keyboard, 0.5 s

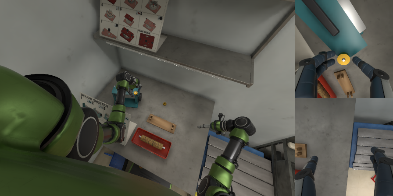R 427 805 261, 8 98 16, 96 -3 -27, 126, tips 0 -75 146, 12 74 147, -12 74 147. L -97 812 573, 0 100 0, 78 0 63, 42, tips 0 30 145, 12 -29 146, -12 -29 146. Base. Head 26 57. Camera 1834, 0 84 54, 100 0 0

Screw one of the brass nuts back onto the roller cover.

L> q26
